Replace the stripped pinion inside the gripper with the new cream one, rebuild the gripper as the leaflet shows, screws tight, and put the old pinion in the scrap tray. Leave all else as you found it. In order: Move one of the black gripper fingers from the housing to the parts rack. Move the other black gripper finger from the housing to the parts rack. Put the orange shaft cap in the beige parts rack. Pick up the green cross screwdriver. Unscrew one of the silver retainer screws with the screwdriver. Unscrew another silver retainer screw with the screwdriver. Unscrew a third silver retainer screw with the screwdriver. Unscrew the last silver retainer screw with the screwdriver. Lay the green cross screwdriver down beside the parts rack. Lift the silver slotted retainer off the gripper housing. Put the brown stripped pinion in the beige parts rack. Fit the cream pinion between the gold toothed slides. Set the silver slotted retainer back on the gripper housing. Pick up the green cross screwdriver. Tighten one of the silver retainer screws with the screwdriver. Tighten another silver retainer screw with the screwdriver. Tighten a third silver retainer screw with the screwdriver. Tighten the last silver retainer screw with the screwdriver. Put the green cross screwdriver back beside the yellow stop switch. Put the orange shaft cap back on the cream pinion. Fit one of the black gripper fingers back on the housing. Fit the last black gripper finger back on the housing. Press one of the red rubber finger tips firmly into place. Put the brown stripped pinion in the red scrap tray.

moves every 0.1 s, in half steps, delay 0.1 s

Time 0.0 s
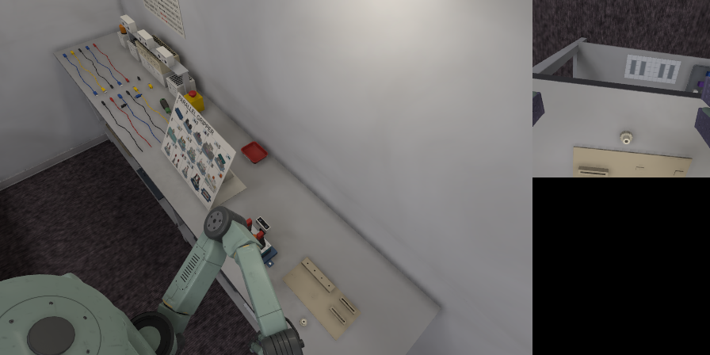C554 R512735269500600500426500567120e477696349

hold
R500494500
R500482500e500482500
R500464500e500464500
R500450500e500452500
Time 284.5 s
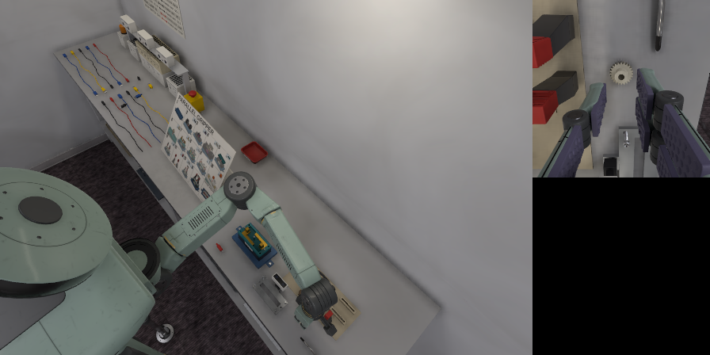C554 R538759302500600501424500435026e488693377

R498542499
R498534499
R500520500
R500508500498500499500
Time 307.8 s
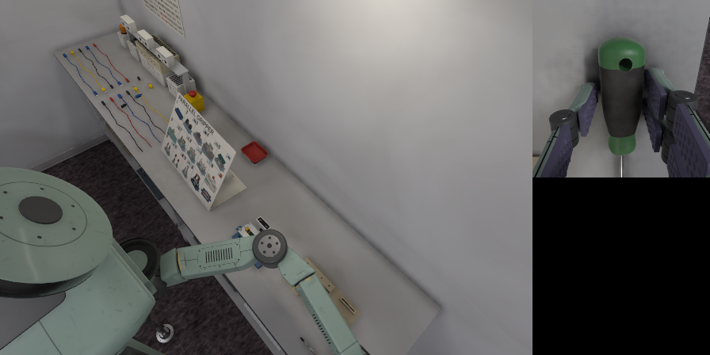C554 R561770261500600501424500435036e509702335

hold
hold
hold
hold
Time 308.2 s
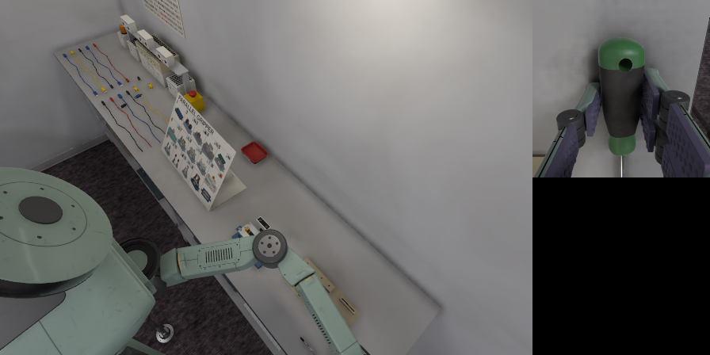C554 R561770261500600500424500435032e509702335

hold
R500484500
R500464500
R500444500
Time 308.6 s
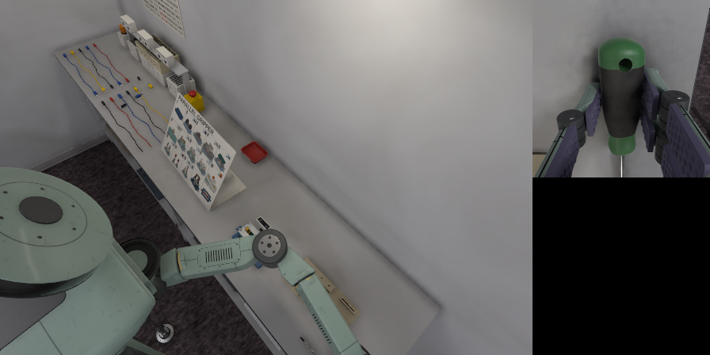C554 R561768261500600500424500435032e509701335

R500438500
R500448500
R500462500
R500480500
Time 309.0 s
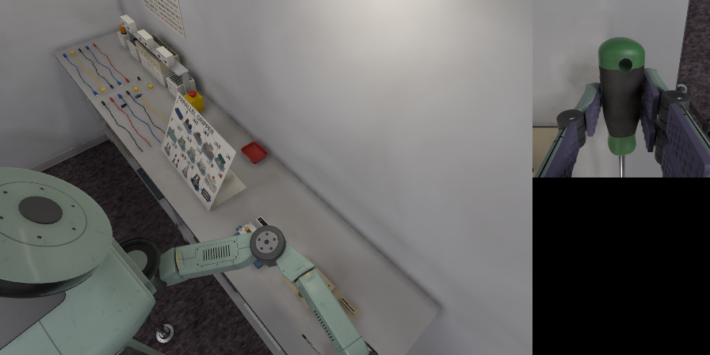C554 R561757261500600500424500435032e508696334

R500492500
hold
hold
R505490518498490499500
R511480540498482499500
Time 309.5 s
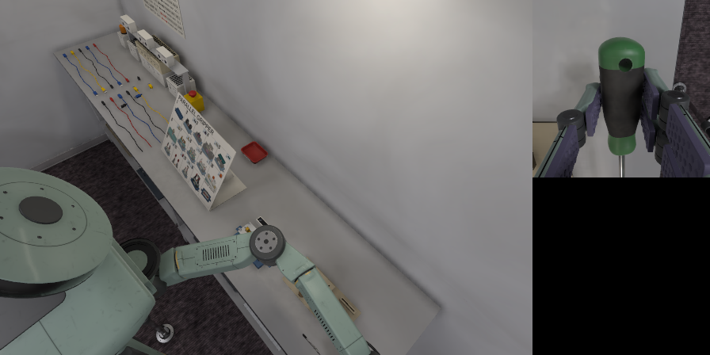C554 R561755261500600500424500435032e507695334

R517468563497472498500
R521464578498466496500
R523460585496462495500
R522460587496460495500
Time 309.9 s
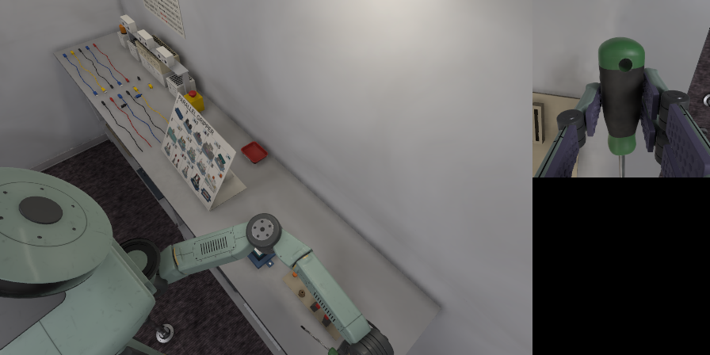C554 R564750273502600499437500422032e505691343

R523464585497462493500
R524466588499462492500
R523472585499462492500e471488551
R522476584498462489500e477508553
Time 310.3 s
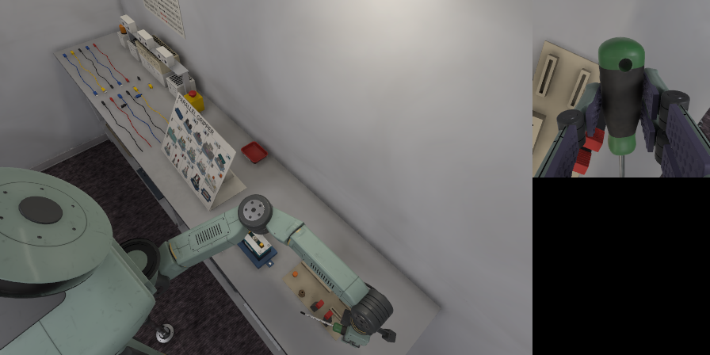C554 R569742291508600497461501408032e499686355

R523480585499462487500e475510553
R523484582500464486500
R521488581499464484500
R521492578500466483500
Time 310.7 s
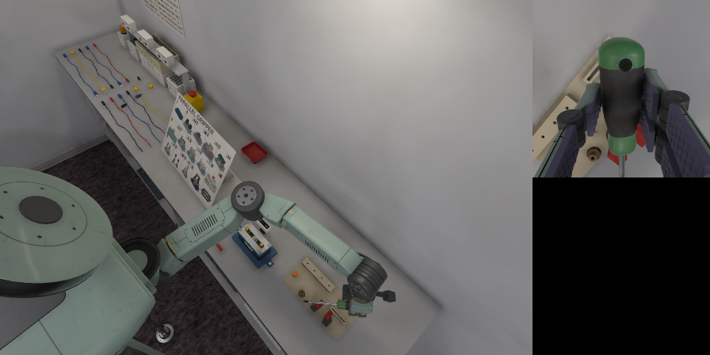C554 R574737309518598500488502401032e493687366

R523494582501464481500e473510542
R522496579504466481500e478518538
R521502578504466481500
R520504575507466480500
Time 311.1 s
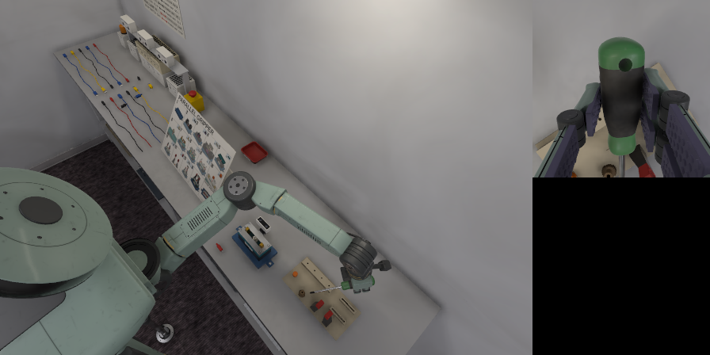C554 R579736325530595506514502401032e487688374

R520506575508466479500
R520506573509468480500
R518510574509470480500
R520512573511470478500
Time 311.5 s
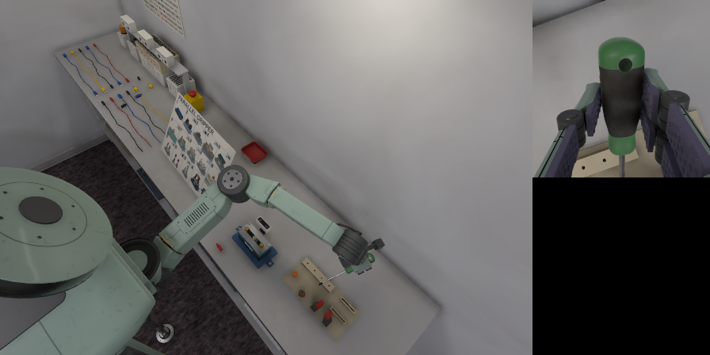C554 R583737341541589519538503407032e483687379

R518514574511468478500
R517512566509470480500
R512512552510476483500
R505514535506484487500
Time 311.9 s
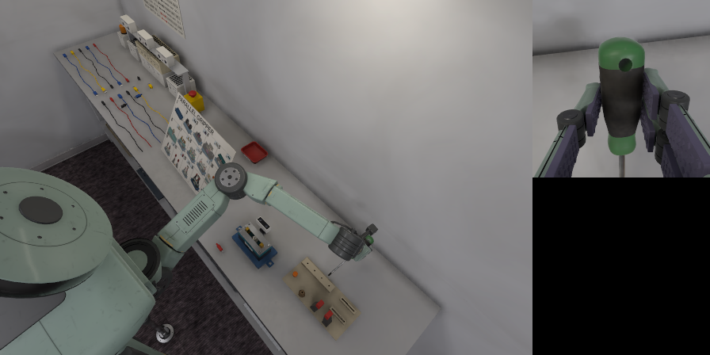C554 R587740356548581535557502418032e481687382

R494520513503490492500
R485524497502494497500
R484520488
R482516487
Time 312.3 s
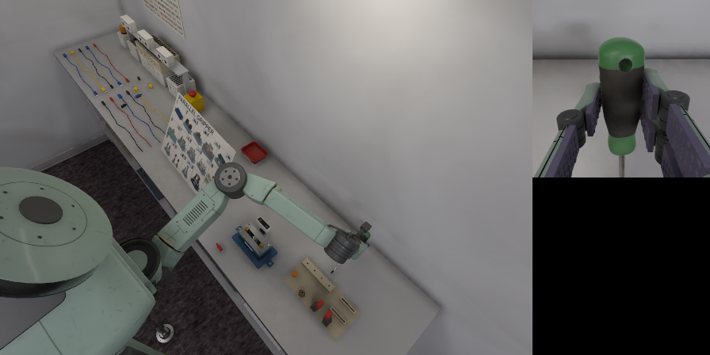C554 R586744360550576542564500424032e480688383

R482510487499500502500
R485504487495500504500
R484492484490500510500
R479482478485500518500
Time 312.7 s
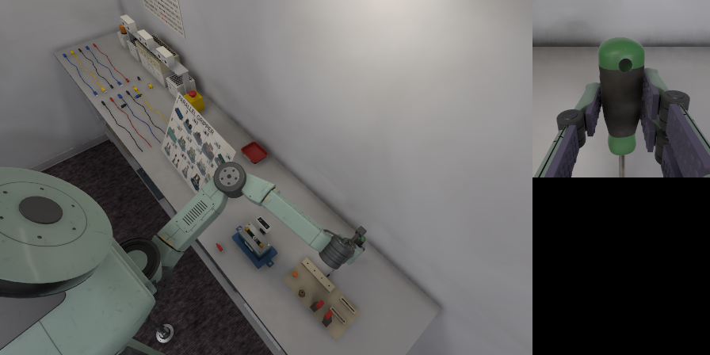C554 R583746358549576542565500424032e479688383

R472474470478500524500
R467470464475500529500
R462472461471500531500
R460476459470500532500
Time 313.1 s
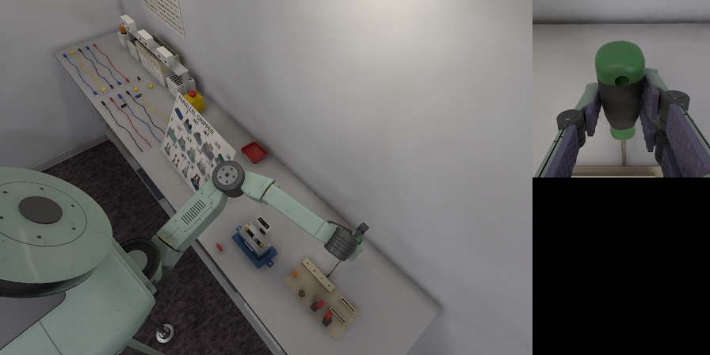C554 R578741354537587532564501424031e479686383

R458482458470500532500
R454486460471500534500
R454492460473500535500
R458496463474500533500
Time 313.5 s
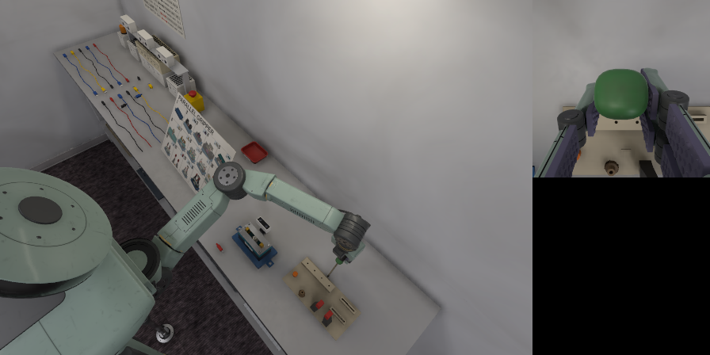C554 R570735346518597514565499424031e481686381

R468500472478502528500
R480502483483502520500e510506493
R490502490489500512500e506500495
hold
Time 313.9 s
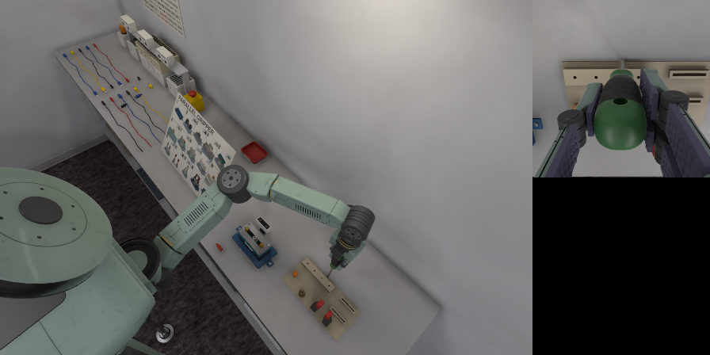C554 R564734341500600500564500423031e483688380

hold
hold
R498480499
R498452499
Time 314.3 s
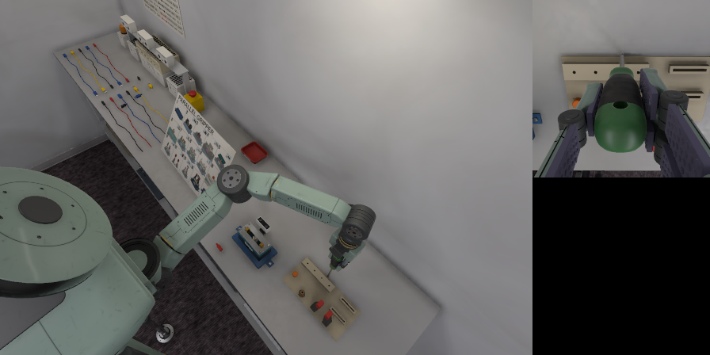C554 R563734341499600499565500424031e483687379

R500420497
R501404498
R500410500
R496428502502498501500
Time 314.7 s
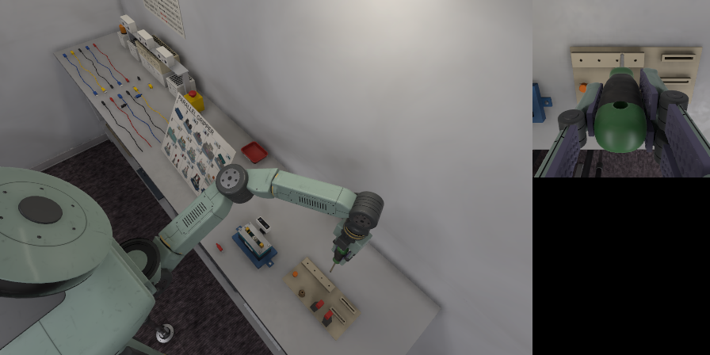C554 R563717340498600498565500424030e484681375

R487450505502494501500
R477468508500492500500
R458484517500484500500
R440492526500476500500
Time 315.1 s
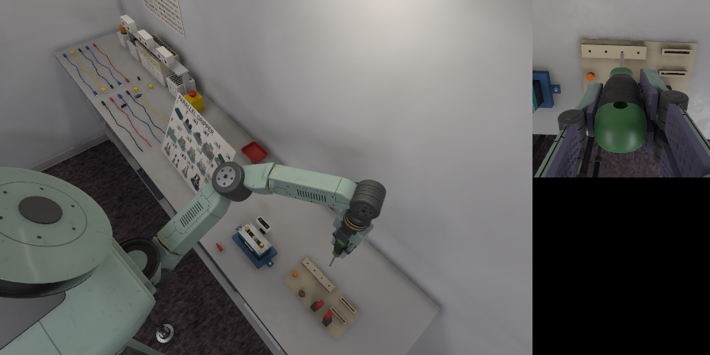C554 R560708342498600498568500427030e482676373

R422498531500470500500
R409498536500464500500
R405500538502462501500e414500559
R402500538502462501500e418514557
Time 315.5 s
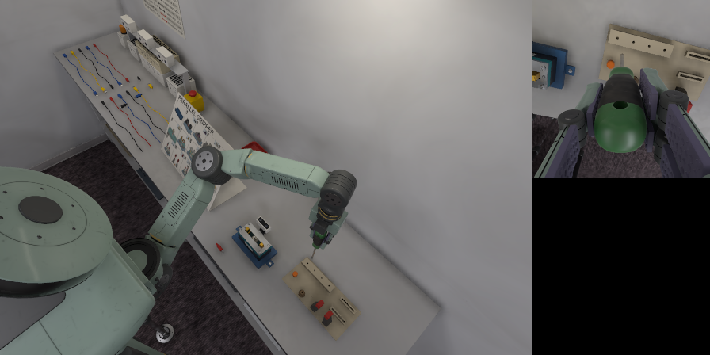C554 R543707349500600499583500444030e467672384

R401500540500460503500e413510551
R401500540500460503500e403498540
R405500538500462503500e402494531
R413500534500466500500e408496523
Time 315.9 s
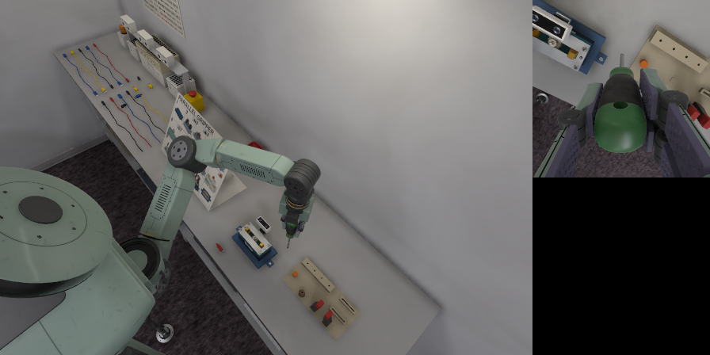C554 R523708357500600500595500469030e448673395

R434502527500474500500
R454506516500482503500
R476514510500490503500
R490518503
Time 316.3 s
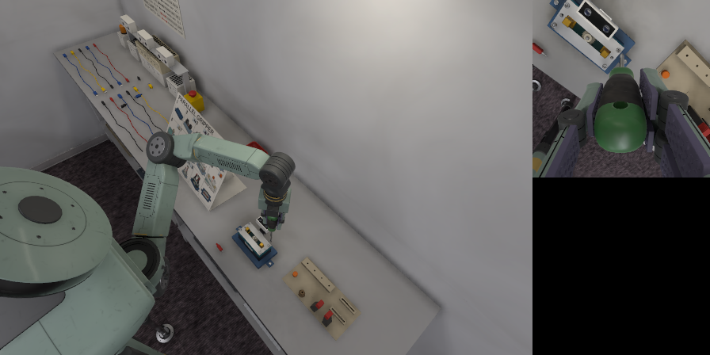C554 R510708362500600500599500486030e433673399

R499514502
hold
R500500500
hold
R500498500500494500500
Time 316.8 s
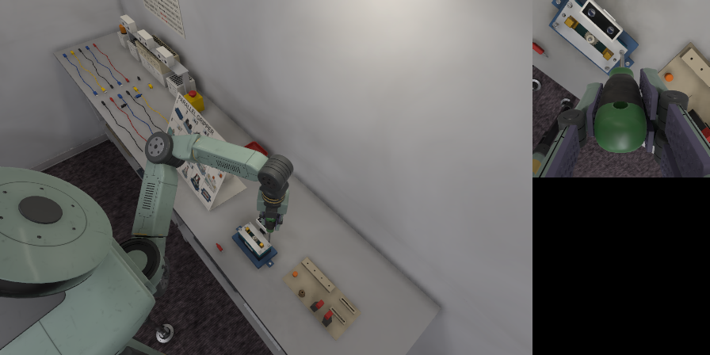C554 R509711362500600500599500487030e431674399

R500498500500464500500e497496498
R500500500500434500500e497498498
R500500500500418500500e496498499
R500500500500414500500e498498499
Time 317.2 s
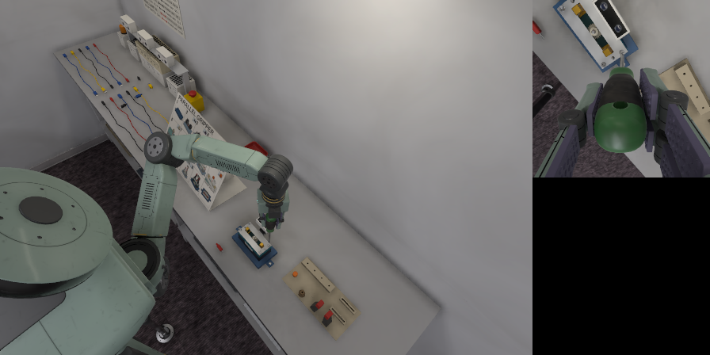C554 R509711362500600500598500518030e431673399

R500500500500414500500
R500500500500418500500e484470484
R500498500500448500500
hold
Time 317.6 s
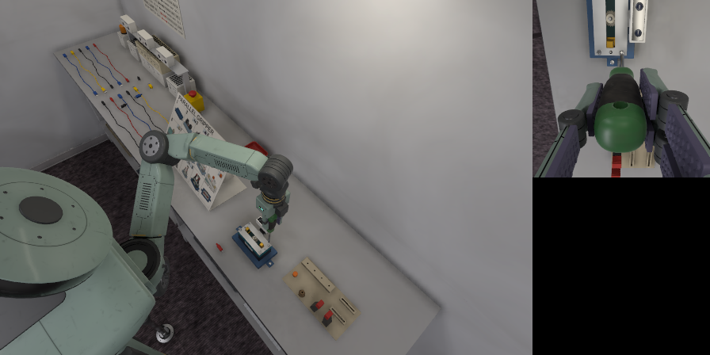C554 R509711362500600500572500570030e429670397

R500500500500498500500
hold
R500502500
R501512498
R501522496
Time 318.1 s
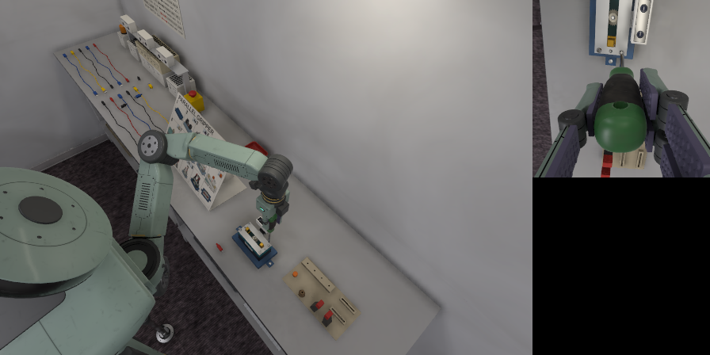C554 R510711362500600500570500572030e428669397

R501524496
R501520498
R500510500
hold
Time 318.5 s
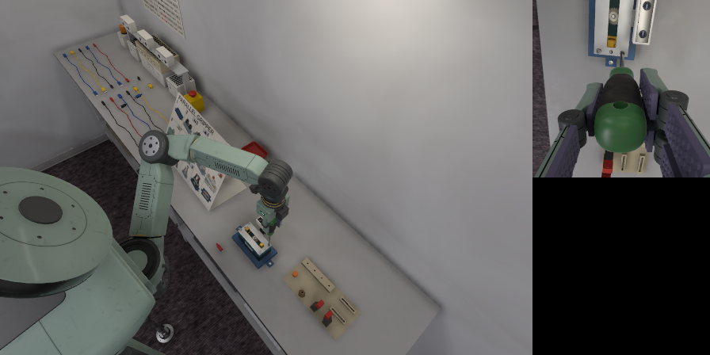C554 R510715361500600500570500572030e429670397

hold
R500504503500516500500
R502506504500536500500
R502506504500566500500e517542522
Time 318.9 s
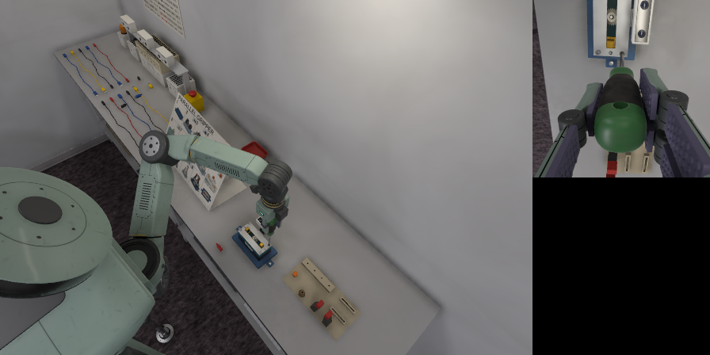C554 R510715361500600500575500566030e429670398

R502506504501594498500
R500506503500608497500
R500506503500614497500
R502506501501612498500e518540515
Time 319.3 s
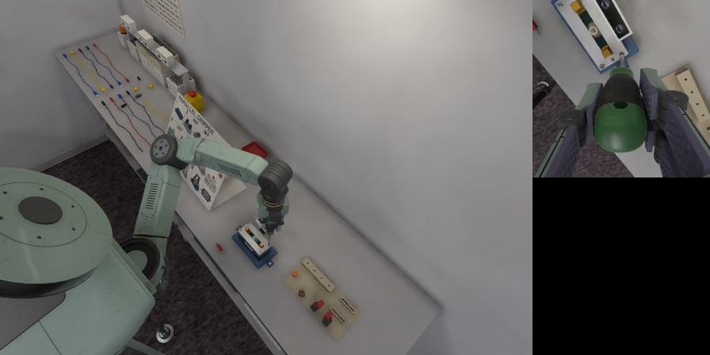C554 R509715362500600500600500506030e433679402

R503506502501612498500e510520507
R502506501500610497500e499504502
R502506501498610499500e494500501
R503506500500614497500e499506502
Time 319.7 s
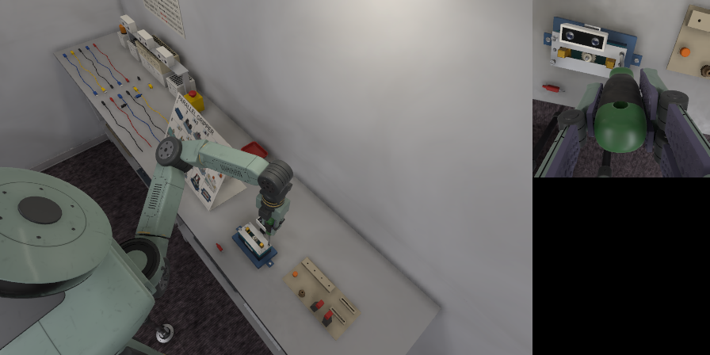C554 R509715362500600500574501433030e436684404

R503506500498614499500e496504502
R502506501498616499500e500508503
R502506501498612499500e498508503
R503506500498614499500e499504502
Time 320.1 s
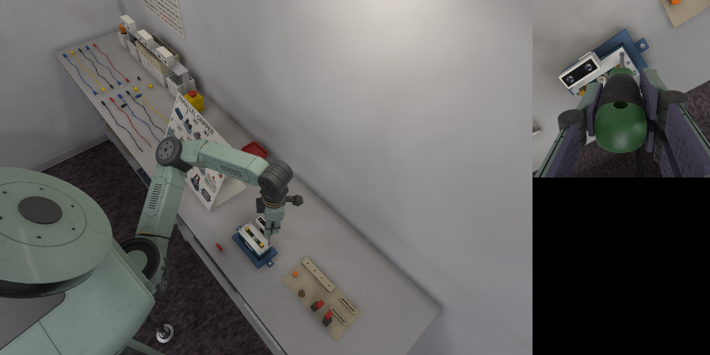C554 R510715362500600501502501400030e436684404

R503506500498612499500e497500500
R501506498498614499500e497500500
R500506500498612499500e496504502
R500506500498614499500e500510503
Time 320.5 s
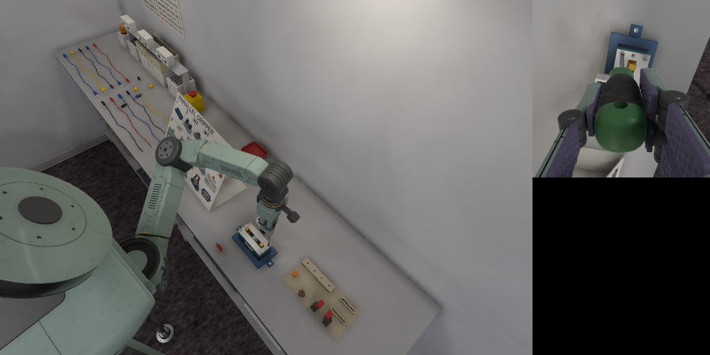C554 R510715362500600501430501429030e435683403

R502506501497612500500e499504502
R502504501499614502500e503506502
R500504500500612500500e502504501
R500504500500614500500e499502502
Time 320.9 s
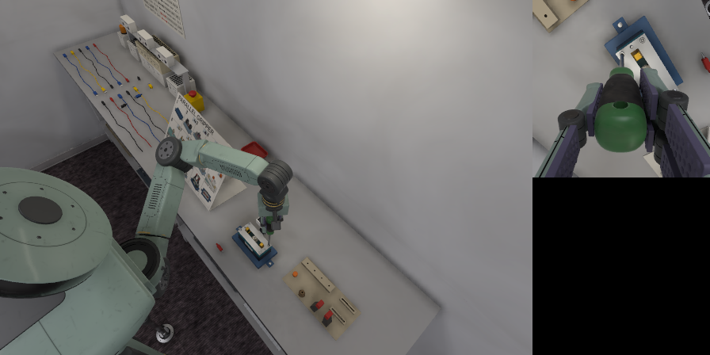C554 R510716362500600500400500501030e435684404

R500504500500614500500e502504501
R500504500500614500500e500502500
R500504500500614500500e497494498
R502504501500612500500e500500500
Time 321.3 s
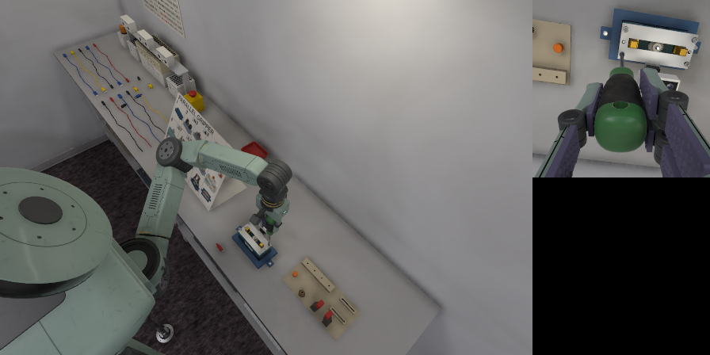C554 R510716362501600500431500573030e435685404

R502504501500612500500e500498500
R502504501500612500500e508512503
R500504500500606500500
R498498499501568498500
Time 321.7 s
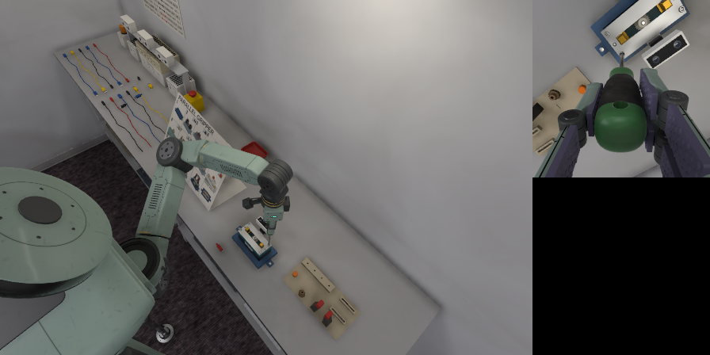C554 R510716362500600500504500600030e436685404

R497492500501520498500
R497490500500462500500
R499494502500416500500
R500498500500394500500e469444481
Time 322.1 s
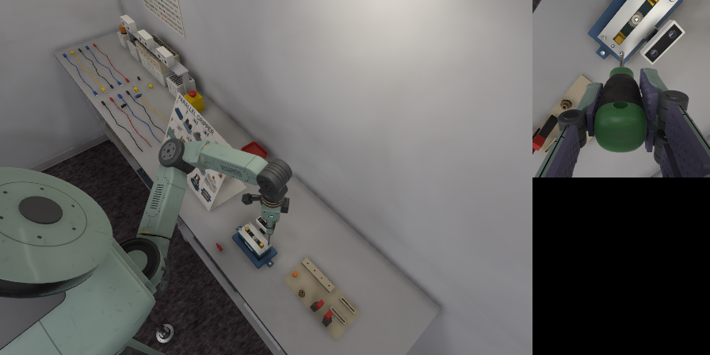C554 R509714362500600500504500600030e437687404

R500500500500392500500e474456484
R500498500500392500500
R500498500500390500500e485474490
R500498500500388500500e492486494
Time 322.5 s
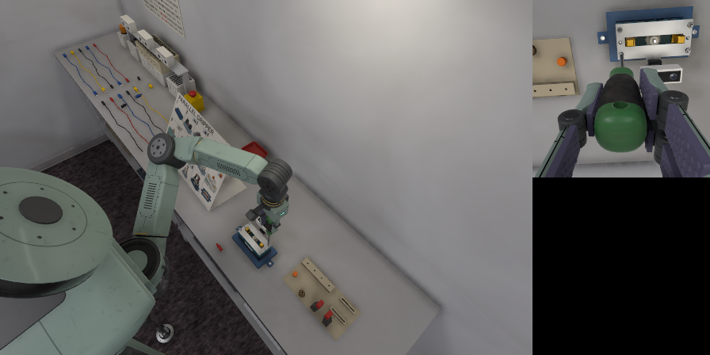C554 R509714362500600500432500574030e432677401

R500500500498390499500e497500500
R500500500500390500500e500500500
R500500500500390500500e500500500
R500500500500388500500e500500500
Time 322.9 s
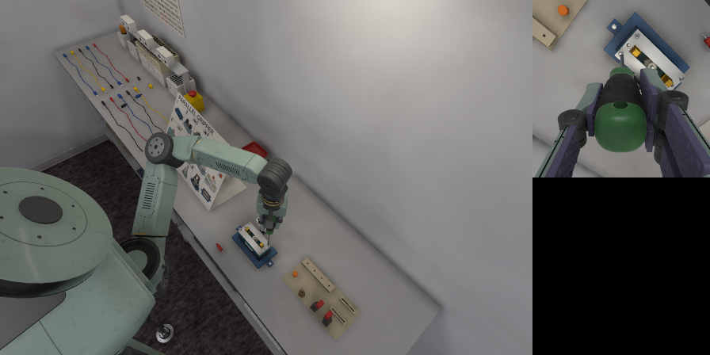C554 R509714362500600500400500503030e431675400

R500500500500390500500e500500500
R500500500500392500500e500500500
R500500500500392500500e500500500
R500500500500390500500e500500500
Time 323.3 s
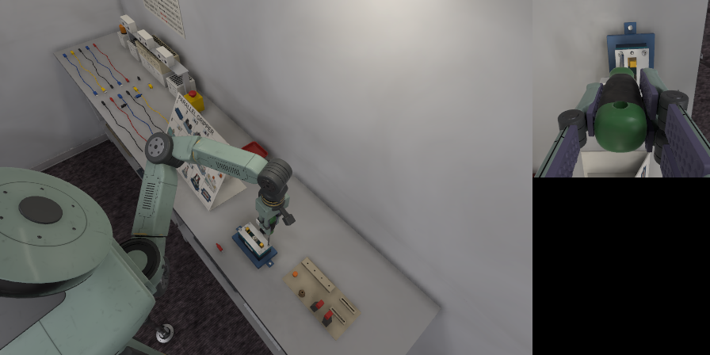C554 R509714362500600500427500432030e431675400

R500500500500388500500e498498499
R500498500500388500500e500500500
R500498500500390500500e505508503
R500500500500388500500e500500500
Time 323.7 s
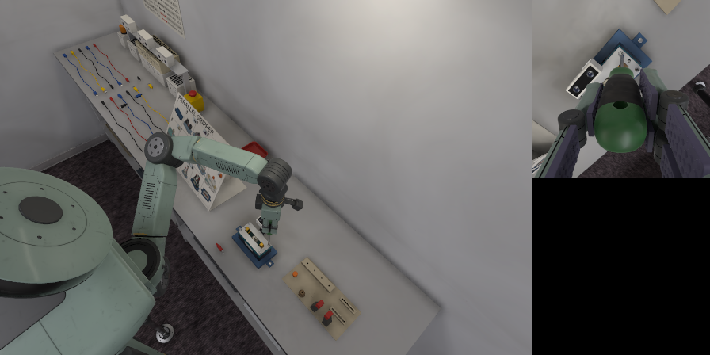C554 R509714362500600500499500400030e430675400

R500500500500392500500e500496497
R498500499502390501500e502502501
R500500500500388500500e500500500
R500500500500390500500e498496499
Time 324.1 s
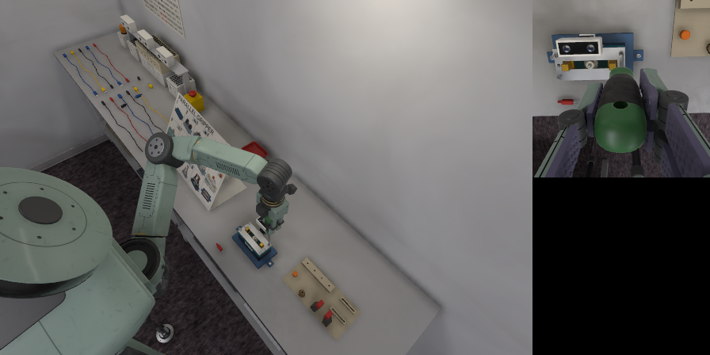C554 R509714362500600500570500428030e431675400

R500500500500396500500e505508503
R500504500500434500500e507516507
R500510500500476500500
R500508500
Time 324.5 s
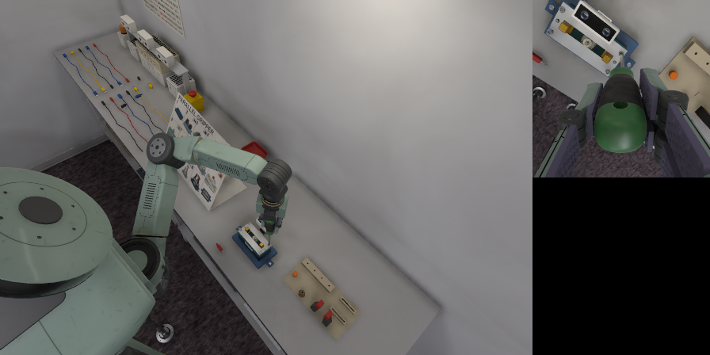C554 R509715362500600500598500479030e431677401

hold
hold
R502504501500516500500
R503506502500534500500
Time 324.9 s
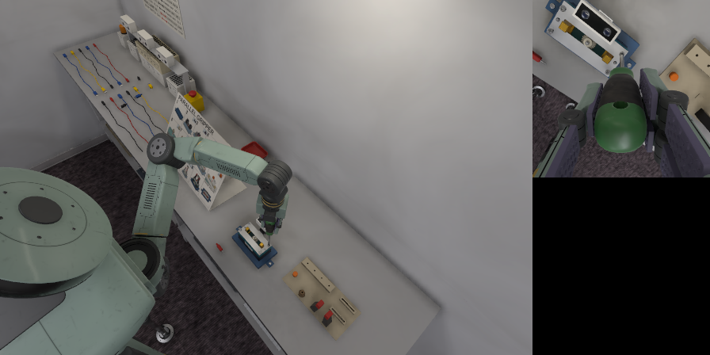C554 R509716362500600500598500479030e431677401

R503506502500566500500
R502506501498592499500
R502506501500606497500e511532513
R502506501498606499500e503518507
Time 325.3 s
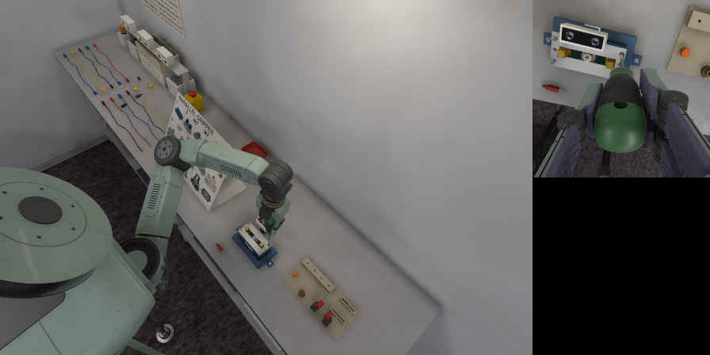C554 R510716362499600500575501434030e435682403

R502506501498608499500e498508503
R502506501498610499500e496504502
R500506500498610499500e498506503
R501506498498608499500e496502502
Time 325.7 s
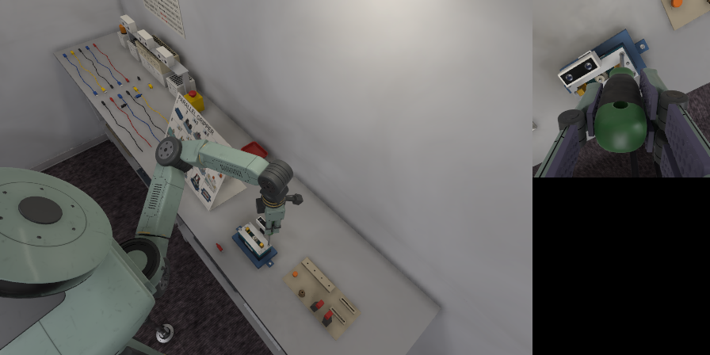C554 R510716362500600500508500400030e435684404

R501506498500610500500e498506503
R500506500500608500500e499504502
R502506501498608499500e497502500
R502506501497608500500e499504502
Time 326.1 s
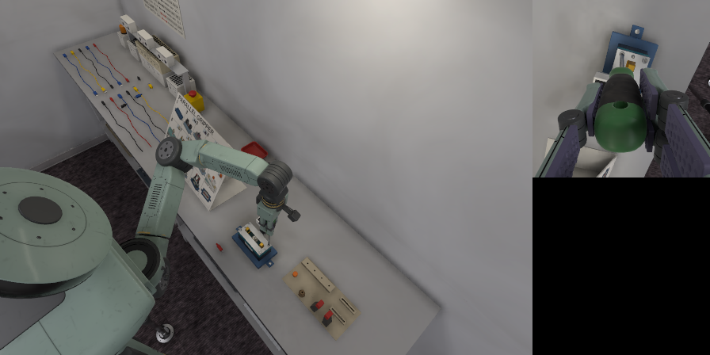C554 R510716362500600501436501423030e435684404

R500506500499610502500e497500500
R500506500500608500500e500506503
R500506500500610500500e499504502
R500506500499610502500e500500500
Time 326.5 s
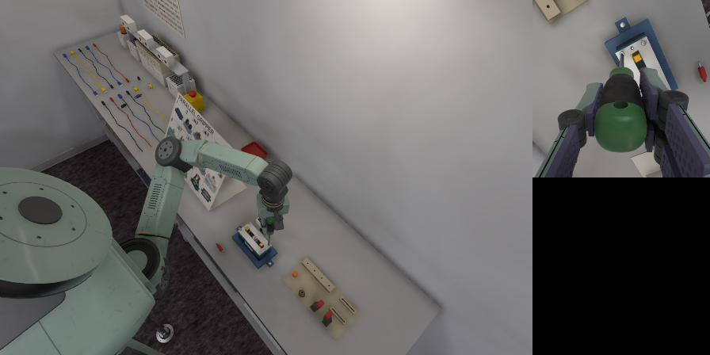C554 R510716362500600500401501489030e435684404

R500506500500608500500e502504501
R500506500500610500500e497500500
R500506500500608500500e502504501
R502506501500608500500e500502500
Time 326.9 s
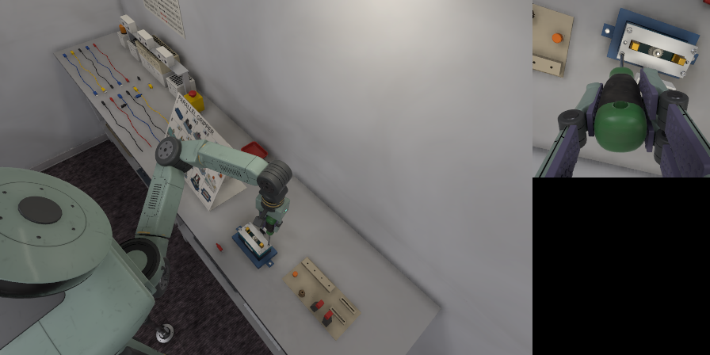C554 R510716362500600500421500561030e435684404

R500506503502610501500e497500500
R500506503500610500500e502504501
R499504502500608500500
R500504500502602501500e508512503
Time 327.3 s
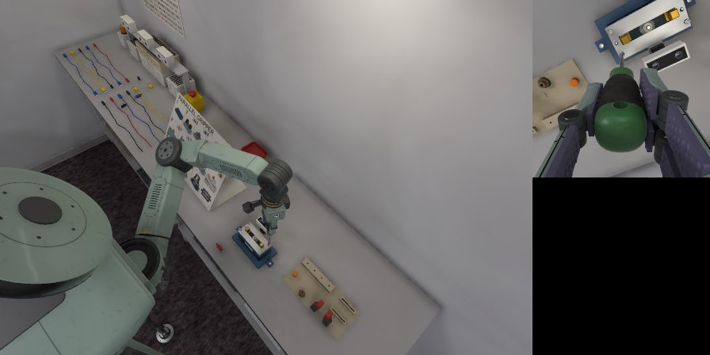C554 R510716362500600499486501599030e435684404

R500498500503566500500e497492498
R497492500501520498500
R497490500501462498500
R498494499502416501500
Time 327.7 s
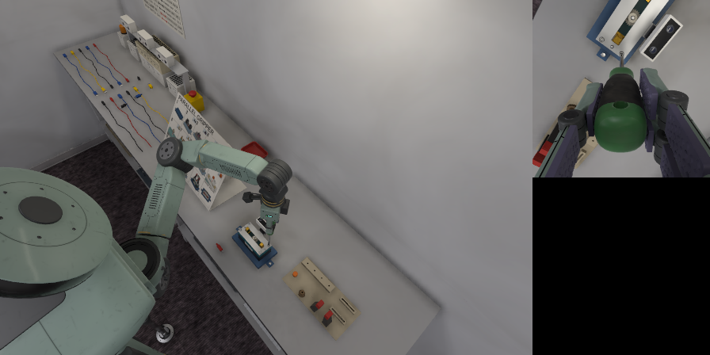C554 R509715362501600500520500598030e436685404

R500498500500396500500e479460485
R500500500500390500500
R500500500498390499500e487478491
R500498500500390500500e492488494
